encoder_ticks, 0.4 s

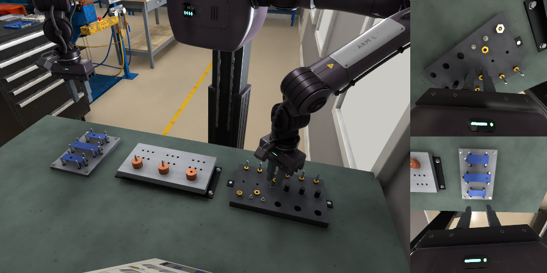R joints 119 62 -129 120 -72 5 124, 403 -282 183, 0 0 -100, 34 -94 0, 34. L joints 87 79 -119 120 -62 -16 102, 322 333 56, 0 0 -100, -43 -90 0, 18. Torso joints 837. Base. Camera 824 395 571, -69 -38 -61, -49 87 0
3404,2752,580,3410,1225,2107,3462,34,3033,2948,695,3418,1347,1861,3210,18,837,0,0,2048

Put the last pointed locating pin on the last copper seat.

3404,2752,580,3410,1225,2107,3461,34,3008,2932,686,3399,1381,1850,3199,18,837,0,0,2048
